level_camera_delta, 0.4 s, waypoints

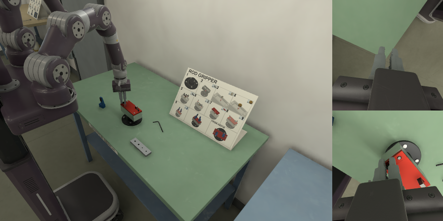R -225 695 970, 0 100 -1, 98 0 20, 9. L -544 522 1169, 1 100 -1, -45 -1 -89, 13. Base. Camera 1602, 2 62 79, 100 -3 0

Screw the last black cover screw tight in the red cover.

R505500501500559499491 L500500500 B500500500
